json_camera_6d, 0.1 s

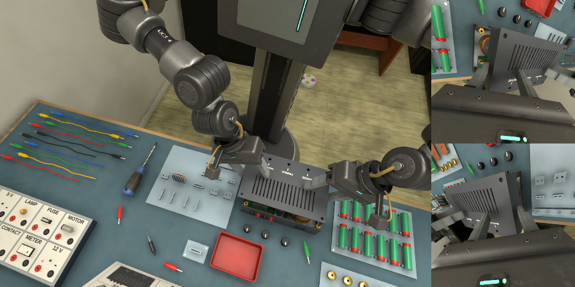R 95 72 631, 46 59 67, -83 2 55, 59. L 255 117 606, -43 35 83, -85 -48 -24, 60. Base. Camera 719, -2 -53 -85
{"right": {"position": [0.095, 0.072, 0.631], "rotation": [-0.314, 0.807, -0.499, -0.832, 0.019, 0.554], "gripper": 0.059}, "left": {"position": [0.255, 0.117, 0.606], "rotation": [-0.314, 0.808, -0.499, -0.846, -0.476, -0.238], "gripper": 0.060}, "base": [0.000, 0.000, 0.000]}

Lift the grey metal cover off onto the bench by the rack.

{"right": {"position": [0.092, 0.077, 0.628], "rotation": [-0.303, 0.811, -0.501, -0.803, 0.066, 0.592], "gripper": 0.055}, "left": {"position": [0.220, 0.116, 0.604], "rotation": [-0.329, 0.798, -0.506, -0.811, -0.513, -0.281], "gripper": 0.055}, "base": [0.000, 0.000, 0.000]}
